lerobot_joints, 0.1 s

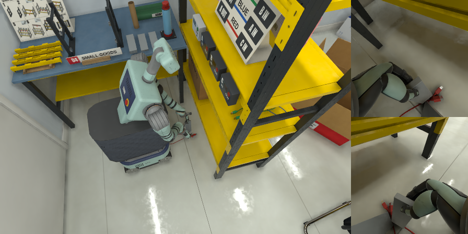R joints 37 3 -48 44 133 55 -23, 425 -66 170, 37 45 -81, 21 -89 -40, 9, tips 12 29 104, 17 50 105, 3 51 104. L joints 44 0 -32 35 156 41 -58, 463 54 164, 11 -57 -81, -32 -80 52, 9, tips 13 -27 104, 17 -48 105, 4 -49 105. Torso joints 6. Base. Camera 130 -802 1829, 12 49 -86, 95 -32 -5
{"right_j1.pos": 37.3, "right_j2.pos": 2.8, "right_j3.pos": -47.8, "right_j4.pos": 43.8, "right_j5.pos": 133.3, "right_j6.pos": 54.9, "right_j7.pos": -23.3, "right_grip.pos": 11, "right_thumb_x.pos": 12.0, "right_thumb_y.pos": 28.7, "right_thumb_z.pos": 104.1, "right_index_x.pos": 17.0, "right_index_y.pos": 49.5, "right_index_z.pos": 104.6, "right_middle_x.pos": 3.4, "right_middle_y.pos": 50.6, "right_middle_z.pos": 104.5, "left_j1.pos": 44.4, "left_j2.pos": 0.3, "left_j3.pos": -32.1, "left_j4.pos": 34.9, "left_j5.pos": 156.1, "left_j6.pos": 41.5, "left_j7.pos": -57.6, "left_grip.pos": 11, "left_thumb_x.pos": 12.7, "left_thumb_y.pos": -27.0, "left_thumb_z.pos": 104.2, "left_index_x.pos": 17.1, "left_index_y.pos": -48.4, "left_index_z.pos": 104.5, "left_middle_x.pos": 3.7, "left_middle_y.pos": -49.2, "left_middle_z.pos": 105.3, "t1.pos": 5.8, "forward.pos": 0.0, "left.pos": 0.0, "turn_left.pos": 0.0}

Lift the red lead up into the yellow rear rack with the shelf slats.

{"right_j1.pos": 37.3, "right_j2.pos": 2.8, "right_j3.pos": -47.8, "right_j4.pos": 43.7, "right_j5.pos": 133.3, "right_j6.pos": 54.8, "right_j7.pos": -23.3, "right_grip.pos": 0, "right_thumb_x.pos": 14.7, "right_thumb_y.pos": 47.8, "right_thumb_z.pos": 96.9, "right_index_x.pos": 16.7, "right_index_y.pos": 38.3, "right_index_z.pos": 100.2, "right_middle_x.pos": 3.7, "right_middle_y.pos": 44.2, "right_middle_z.pos": 101.8, "left_j1.pos": 44.2, "left_j2.pos": 0.4, "left_j3.pos": -32.1, "left_j4.pos": 35.1, "left_j5.pos": 156.3, "left_j6.pos": 41.4, "left_j7.pos": -57.8, "left_grip.pos": 0, "left_thumb_x.pos": 15.5, "left_thumb_y.pos": -47.7, "left_thumb_z.pos": 96.2, "left_index_x.pos": 16.9, "left_index_y.pos": -37.0, "left_index_z.pos": 100.7, "left_middle_x.pos": 3.7, "left_middle_y.pos": -41.7, "left_middle_z.pos": 102.0, "t1.pos": 5.9, "forward.pos": 0.2, "left.pos": 0.1, "turn_left.pos": 0.0}
